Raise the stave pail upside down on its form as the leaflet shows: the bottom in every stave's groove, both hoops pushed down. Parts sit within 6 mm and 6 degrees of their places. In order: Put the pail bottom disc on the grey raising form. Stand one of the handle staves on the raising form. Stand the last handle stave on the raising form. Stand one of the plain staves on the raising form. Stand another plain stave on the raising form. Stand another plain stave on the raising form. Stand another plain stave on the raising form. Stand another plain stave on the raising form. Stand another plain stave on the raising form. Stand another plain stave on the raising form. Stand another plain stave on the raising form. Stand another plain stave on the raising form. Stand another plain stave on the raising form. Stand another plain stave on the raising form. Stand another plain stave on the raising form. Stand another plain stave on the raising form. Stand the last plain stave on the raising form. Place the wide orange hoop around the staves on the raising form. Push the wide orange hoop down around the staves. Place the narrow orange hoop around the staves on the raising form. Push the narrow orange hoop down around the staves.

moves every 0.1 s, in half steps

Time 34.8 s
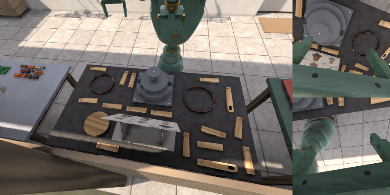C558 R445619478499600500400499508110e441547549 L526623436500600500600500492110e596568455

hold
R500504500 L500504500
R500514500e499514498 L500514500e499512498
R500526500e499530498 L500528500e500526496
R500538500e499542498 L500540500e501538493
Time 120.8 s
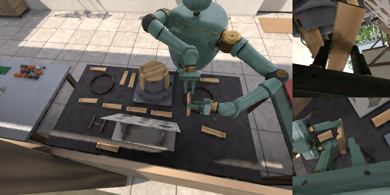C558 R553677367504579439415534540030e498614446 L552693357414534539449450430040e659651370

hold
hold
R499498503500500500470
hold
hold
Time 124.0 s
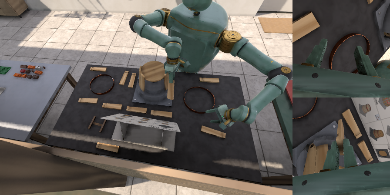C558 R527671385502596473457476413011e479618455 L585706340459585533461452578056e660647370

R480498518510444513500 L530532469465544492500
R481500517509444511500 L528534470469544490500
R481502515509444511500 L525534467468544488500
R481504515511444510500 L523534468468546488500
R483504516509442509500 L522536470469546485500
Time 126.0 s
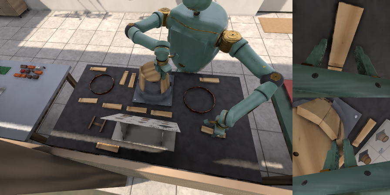C558 R515678397506600492555490417011e469633459 L596732326500600501536499593056e650650365

R495502509499498498500 L501522502
R499502507497498497500 L500512500
R499500507 L501508502
R500500504497500499500
L500500500
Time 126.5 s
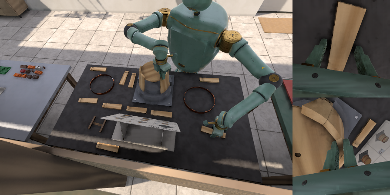C558 R515679399507599490556488418011e467634461 L596735326500600500536500593056e649652364

hold
hold
hold
R500498500500500500514 L501498502498500501473
R500498500500500500512
hold
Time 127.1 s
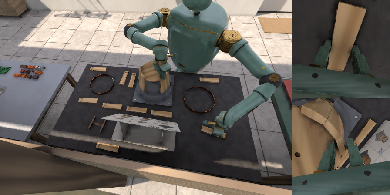C558 R515679398507599490556488418025e467634461 L596735326500600499536501593040e650652365

hold
R499492503 L500490500
R500476504 L500476500
R500466504497504499505 L500462504499492498500
R502466504494508496500 L499454512499478492500
R510468502487512491500 L495452518497464488500
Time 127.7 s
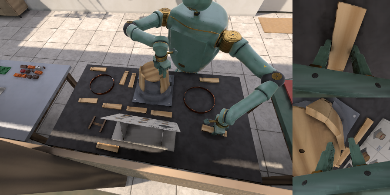C558 R515674399508599489554486417030e467631462 L596730326501600499531501595040e651649365

R520468500479518488500 L489458529497452484500e485482491
R533470500476522485500 L482466539499446483500
R543474498474524486500 L479470545501444482500
R553482491473524488500 L473472547502444481500
R561488485473524488500 L467472548504444480500
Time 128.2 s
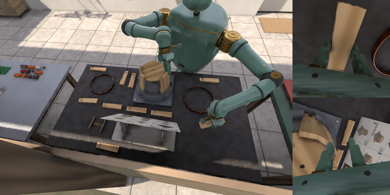C558 R524666398515592463533460414030e464630466 L590719337517598503479501598040e645646362

R564494482473522488500 L460470547505444482500
R567500478474522490500 L456466544508444483500
R565504475475520494500 L453460541510444484500
R563504469475520494500 L450456536510444484500
R561508466473520495500 L446452531511444486500
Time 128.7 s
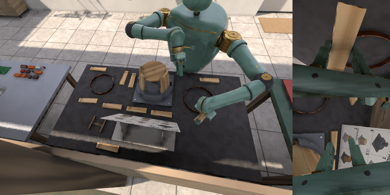C558 R542665391512579440511438422030e472630457 L578709348526594522432502573040e631644358

R555512462474520496500 L444448527513444490500
R549514458475520498500 L443444524516444491500
R541516455475520498500 L443442519516444491500
R529518458476518500500 L443442519516444493500
R515516465478516501500 L446444520517446494500
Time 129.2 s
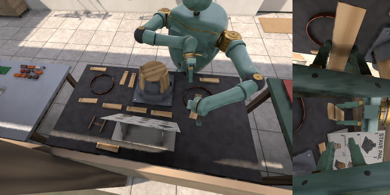C558 R555669380501563422497422437030e486632446 L562694354516587547404503528040e620643357

R505510473485512500500 L455452518514458498500
R502506484489506500500 L467464515508474499500
R499504492495504502500 L481480511504488500500
R499502498498502501500 L492492506
hold
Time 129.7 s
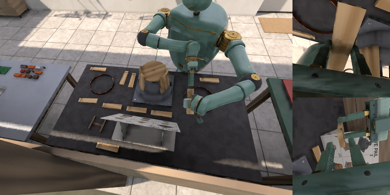C558 R555671375495556417493417445030e489635444 L554686357506583556400502506040e617643357

hold
hold
R499504492
R498512481501498502500
R499514478
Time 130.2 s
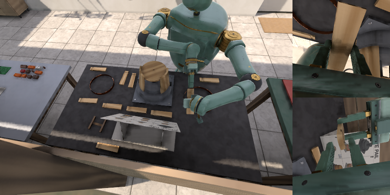C558 R555673373496556417494417444030e489636444 L555686357506583556400502507040e617643357

R499512483
R499508487 L501498502
R500504491
hold
hold
R501500502500500500470
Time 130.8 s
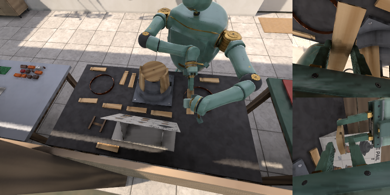C558 R555675370496556417494417444030e490638443 L555686357506583556400502507040e617643357

hold
hold
R501498502
hold
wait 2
L500498500500498500516
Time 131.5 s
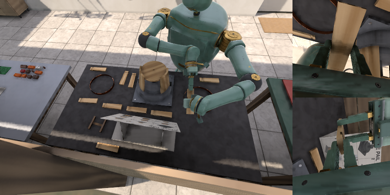C558 R555675370496556417494417444011e490638443 L555686357506583556400502507040e617643357

hold
L501500502
hold
L500496500
L500484491
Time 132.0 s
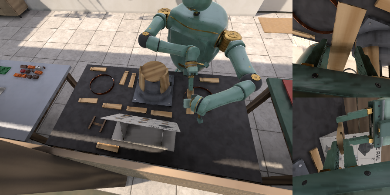C558 R555675370496556417494417444011e490638443 L555686357505583556400502506056e617643357

R498498501500502500500 L499472483
R486498504502508495500 L498476486497498499500
R473498508502516486500 L498488490496494500500
R467498510504528476500 L497496488494486501500
R467498510510538469500 L495502485491478500500
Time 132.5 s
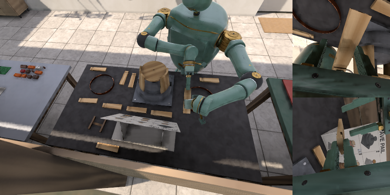C558 R550675371492559420478420444011e488639444 L554682353502584554400502500056e617640357

R470498507511542466500 L492512482488472499500
R470496507510544465500 L490520478487468499500
R468496508508544465500 L486530478487466499500
R466496507507544468500 L482538480486466498500
R466496507509546467500 L477542484488466497500
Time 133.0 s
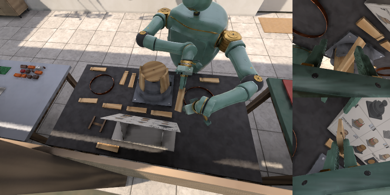C558 R541674373482570431434440455011e487638445 L550689347489590542404502471056e620646357

R467494509509546467500 L475544487488466497500
R467494509508546470500 L471548494487468495500
R467494509506546471500e492490506 L466548498487468495500
R465494509506548469500e490492507 L462548504486466493500
R463494510508548470500 L458546508488466492500
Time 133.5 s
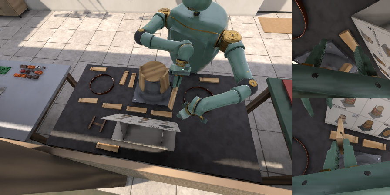C558 R532673375478581446406467488011e484635447 L542702345483595526418502442056e618654357

R466494511506548471500 L456542514488468492500
R466494513507548473500 L454540519488468492500
R465496514507548473500 L453536521490468492500
R466496513507548473500 L452534524491468491500
R467496515506548475500 L451532527491468491500
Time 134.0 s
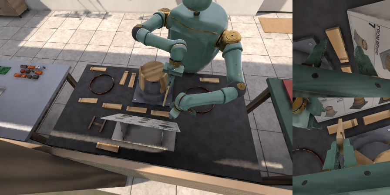C558 R522673378481590461405493531011e481630450 L529713350486598512440501420056e607660359

R468496517508550474500 L452530530491468491500
R468496517508550474500 L455526531493468490500
R469498519509550476500 L459524530492468488500
R472500520509550476500e484496514 L466522526493470490500
R473502519509552476500 L472518521496474491500
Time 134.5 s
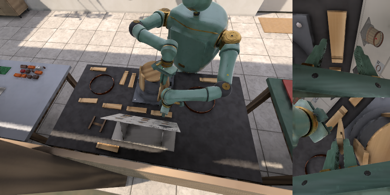C558 R513672383488596476430509571011e477626454 L517720358493600502466500406056e592663363

R479504521510552478500 L481518517496478491500
R480506520511550480500 L488516512497480493500
R485508520511548480500 L493512508498484495500
R489508518510544482500 L495510504498488496500
R493510519506530489500 L499508503
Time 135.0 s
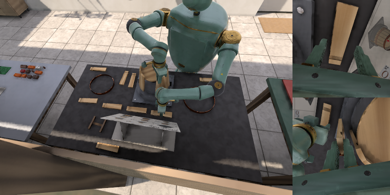C558 R508675388500599489472511595011e473624458 L514725360500600500483500401056e585665367

R494510516502514495500 L501506502
R498506510501506497500 L501502502500500500500
R500500504
hold
hold
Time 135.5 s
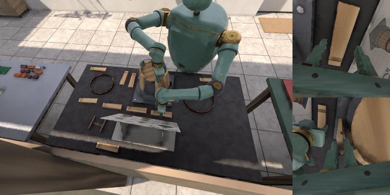C558 R507676390502599490479510597011e471624459 L514726361500600500484500401056e585665367

R500504509 L501510502
R498510516502502499500 L501524502500502500500
R497510517 L499530503
R498506514503500501500 L499530503
R499504513500498500500 L501528502
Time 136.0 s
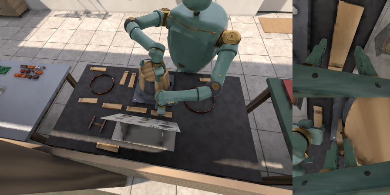C558 R507678393501600491480509598011e470625461 L513733361500600500483500402056e585669368

R500502511497498499500 L502522499
R500502509496500500500 L501514502
R501502506497500499500 L501508502
hold
hold
hold
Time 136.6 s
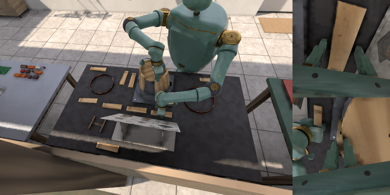C558 R507679395502599488479512597011e467626463 L514736361500600500483500401056e584671369

R501500502500500500514 L500498500500500500473
R501500502500500500512
hold
hold
R502490504 L501490502
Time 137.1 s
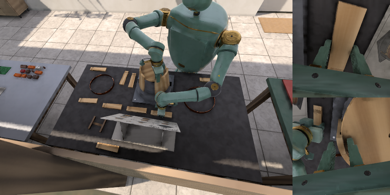C558 R507679395502599488479512597025e467626463 L513736361500600500483500401040e584671369

R500476504 L501476502
R501462502497492503507 L504460498495506502500
R501452497490478507500 L509446491486514508500
R504448489483466510500 L519438483478524514500
R509444481477458513500e500498500 L531434473472534521500
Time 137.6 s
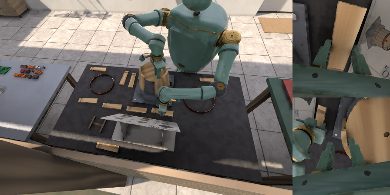C558 R507669394500598481465517592030e467621465 L515724359493599490473488404040e591665364

R517444470477456513500 L545430469471536524500
R528446461475454512500 L559426466475534527500
R539448456473454508500 L566422470482528528500
R547450453473454503500 L566420477492520530500
R554456449472454502500 L561418485498516534500
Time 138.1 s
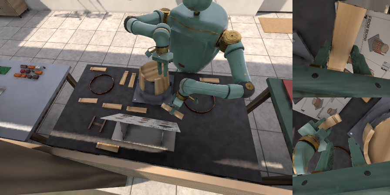C558 R515654383505591459429532563030e470623461 L531704351463590476455460420040e622659359

R561462446471454500500 L559412491503512540500e627480519
R570472446471454498500 L555406495508510547500e626476531
R573480447472454495500 L550404499512508551500
R570490451473454493500 L545406502515508552500
R565502455474456490500 L539410500516506554500
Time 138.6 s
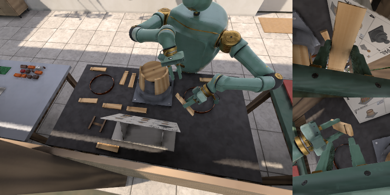C558 R533648369528578445412544517030e477634452 L545679350428568486468449421040e655653368

R552510463478464490500 L531424497513504547500
R533512476483474492500 L524444496507502530500
R517510488491486495500 L515468495504500514500
R505504496497494497500
L502496499501500502500
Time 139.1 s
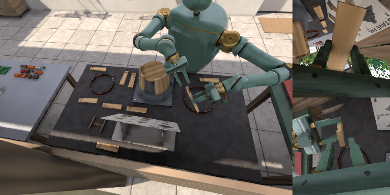C558 R540650363544570443413549493030e481644448 L551667349414549491479447418040e667647375

hold
hold
B500498502
B500491508
B501480516
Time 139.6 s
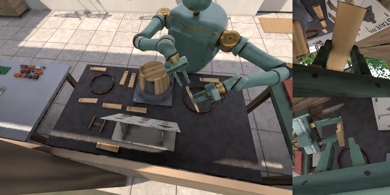C558 R541650363545570444413549492030e480644448 L552667349413549490480447418040e667647377

B502469525
B503461533
B503453540
B504445546
B505439550
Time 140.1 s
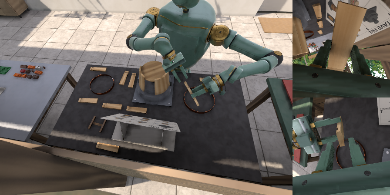C558 R540650371552570450415549480030e468644448 L552667359415549479491447416040e662647402

B505436553
L498500501 B505433556
B506433557
B506434555
B505437552
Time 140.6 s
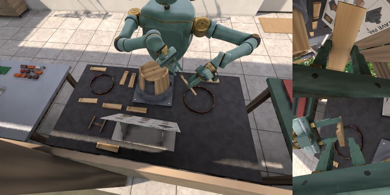C558 R534650384561569462421549463030e449644444 L549666375422549461508447416040e649647439

B504442548
B504448543
B503455537
B502464530
B502474521
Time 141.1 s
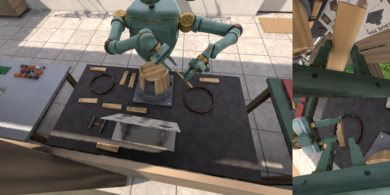C558 R529650392566569472428550452030e435644438 L544666385429549450521447418040e634647464

B501484513
hold
hold
hold
hold
